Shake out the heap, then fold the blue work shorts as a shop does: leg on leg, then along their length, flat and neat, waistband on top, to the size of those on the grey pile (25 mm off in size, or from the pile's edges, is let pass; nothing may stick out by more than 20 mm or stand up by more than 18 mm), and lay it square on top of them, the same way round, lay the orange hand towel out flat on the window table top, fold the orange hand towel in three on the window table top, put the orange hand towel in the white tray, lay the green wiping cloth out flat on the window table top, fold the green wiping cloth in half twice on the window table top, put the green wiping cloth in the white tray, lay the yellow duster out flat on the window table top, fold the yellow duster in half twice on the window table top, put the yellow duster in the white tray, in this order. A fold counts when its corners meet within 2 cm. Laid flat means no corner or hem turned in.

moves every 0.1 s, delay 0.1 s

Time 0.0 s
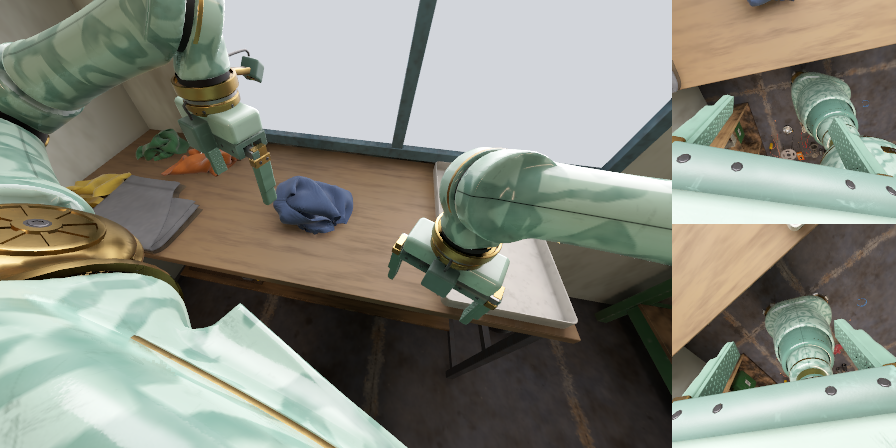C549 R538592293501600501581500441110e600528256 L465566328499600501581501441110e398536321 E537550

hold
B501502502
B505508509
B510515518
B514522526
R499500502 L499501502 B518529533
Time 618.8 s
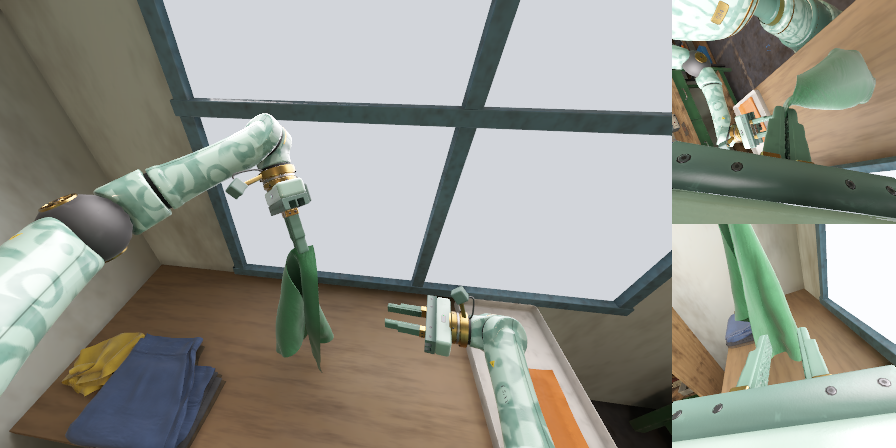C537 R531628331406516530531500595031e569616243 L486583337531579447455561565002e420550313 E508538

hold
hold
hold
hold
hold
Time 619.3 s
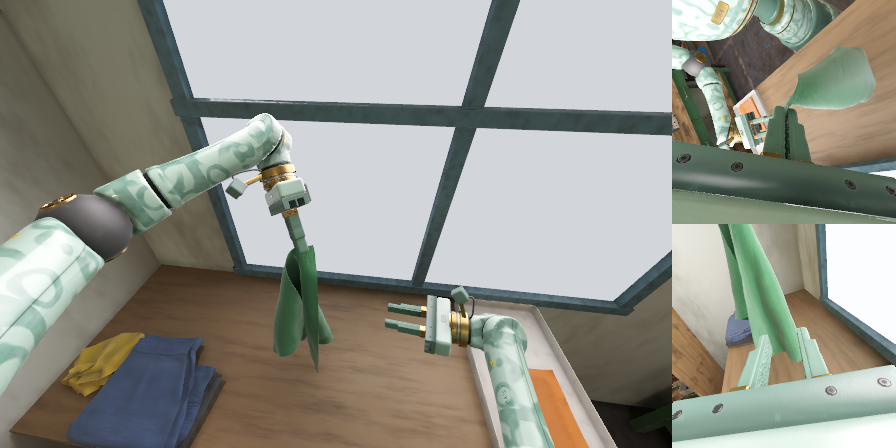C537 R531628331406516530531500595031e569616243 L486583337531579447455561565002e420550313 E508538

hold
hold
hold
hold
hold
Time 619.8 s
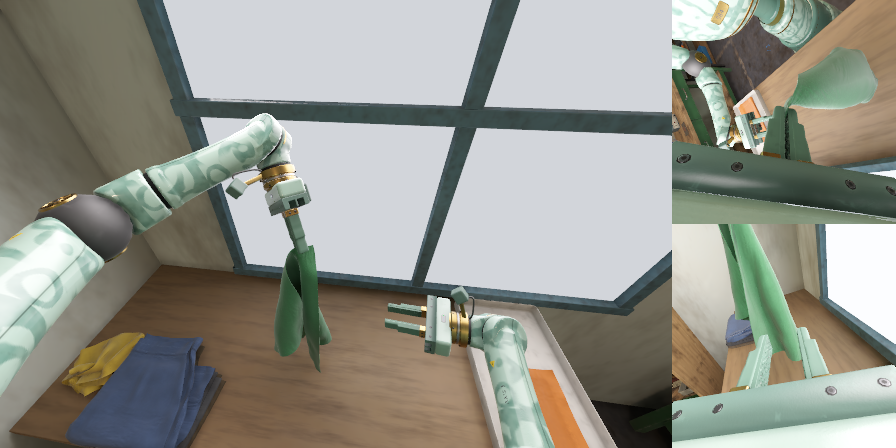C537 R531628331406516530531500595031e569616243 L486583337531579447455561565002e420550313 E508538

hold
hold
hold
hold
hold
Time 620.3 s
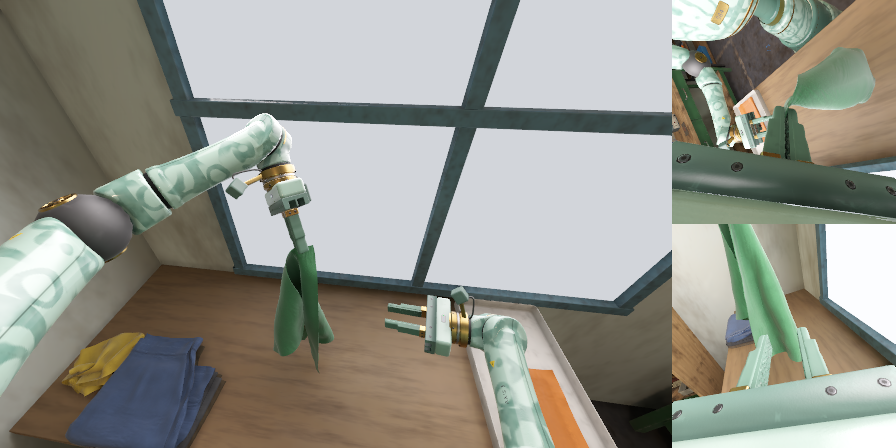C537 R531628331406516530531500595031e569616243 L486583337531579447455561565002e420550313 E508538

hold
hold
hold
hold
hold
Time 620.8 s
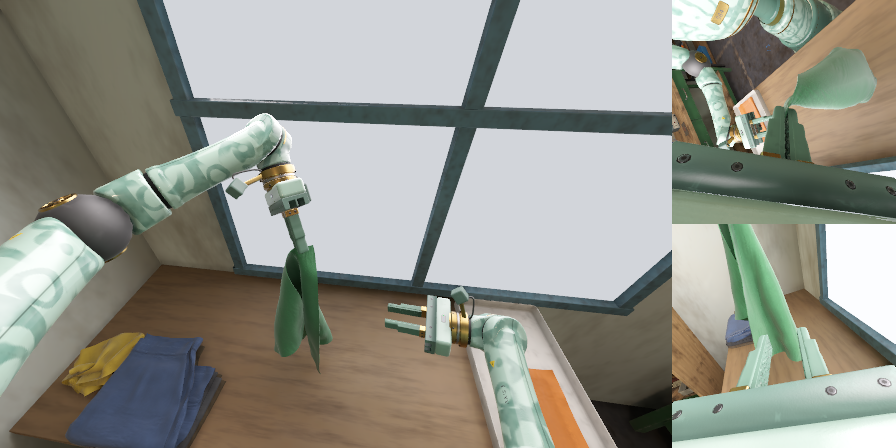C537 R531628331406516530531500595031e569616243 L486583337531579447455561565002e420550313 E508538

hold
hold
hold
R499502499501501500500 L500499500500497500500
R498505497501502501500 L500497500500494500500
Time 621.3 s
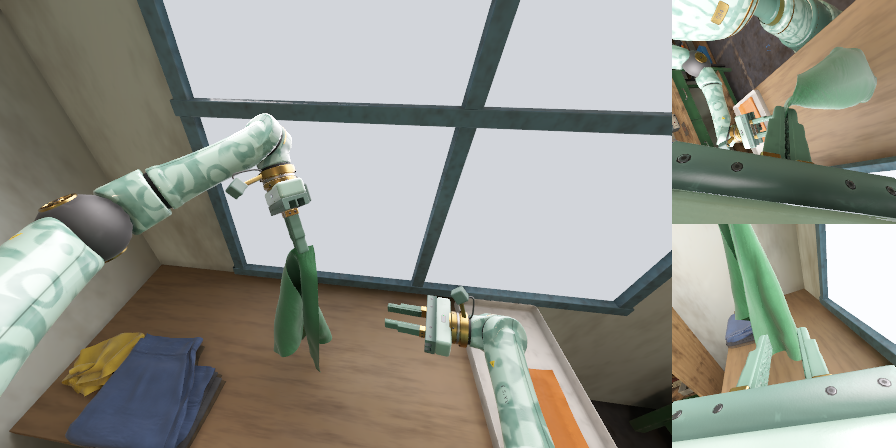C537 R531628331406516530531500595031e569616243 L486583337531579447455561565002e420550313 E508538

R498509495500503501500 L500496501500490500500
R499513494500504501504 L500495503500488500500
R499515494501505501500 L500494503499487500500
R498515494501505501500 L500494503499486500500
R497515493500505500500e485501488 L500494503499486499500
